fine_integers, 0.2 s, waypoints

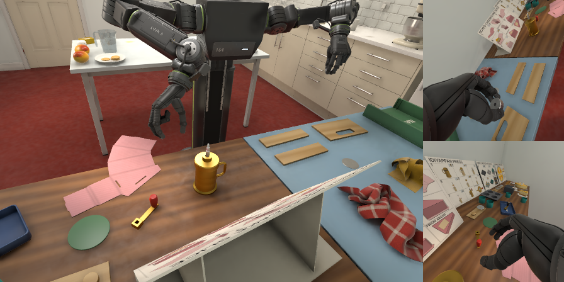R 616 -359 980, 49 10 -87, 18 -98 -1, 42, tips 12 12 105, 20 67 105, 5 66 106, -9 34 56, -18 33 50. L 434 249 1042, 0 1 -100, -92 39 0, 18, tips 13 -23 105, 20 -53 106, 5 -55 105, -8 -35 47, -18 -35 43. Base. Camera 1102 -435 1316, -75 28 -59, 31 95 7
61608,-35938,98011,-29747,-2751,-7868,4164,1212,1224,10452,2018,6655,10521,536,6641,10579,-866,3417,5557,-1765,3308,5021,43380,24936,104235,-17322,26136,89,1817,1281,-2316,10472,2015,-5282,10577,549,-5504,10517,-849,-3513,4695,-1817,-3482,4251,0,0,0

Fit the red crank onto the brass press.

64176,-40645,93281,-30367,154,-8154,4203,1217,1295,10452,2019,6652,10523,534,6629,10575,-871,3415,5522,-1777,3312,4995,43383,24928,104244,-17321,26137,94,351,1433,-3917,9978,1829,-4273,10262,542,-4869,10301,-860,-3532,4678,-1784,-3483,4243,-8,25,1
